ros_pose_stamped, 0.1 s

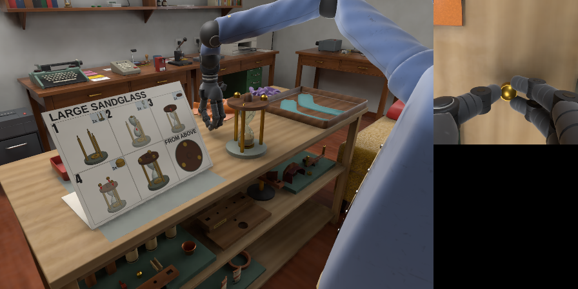R 824 -189 47, -1 0 -100, -100 9 1, 11, tips 0 -17 175, 15 16 178, -15 17 177. Base. Camera 25 578 493, 63 -64 -44, -71 -70 -1
pose: {position: {x: 0.8235, y: -0.1891, z: 0.0470}, orientation: {x: 0.674, y: -0.738, z: -0.003, w: 0.001}}
gripper: {position: 0.0112}
thumb: {thumb_x: 0.0000, thumb_y: -0.0172, thumb_z: 0.1754}
index: {index_x: 0.0152, index_y: 0.0160, index_z: 0.1777}
middle: {middle_x: -0.0152, middle_y: 0.0170, middle_z: 0.1772}
base: {forward: 0.0000, left: 0.0000, turn_left: 0.000}

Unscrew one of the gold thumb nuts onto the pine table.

pose: {position: {x: 0.8240, y: -0.1894, z: 0.0385}, orientation: {x: 0.674, y: -0.738, z: -0.002, w: 0.001}}
gripper: {position: 0.0000}
thumb: {thumb_x: 0.0000, thumb_y: -0.0057, thumb_z: 0.1704}
index: {index_x: 0.0152, index_y: 0.0061, index_z: 0.1739}
middle: {middle_x: -0.0152, middle_y: 0.0069, middle_z: 0.1733}
base: {forward: 0.0000, left: 0.0001, turn_left: 0.000}
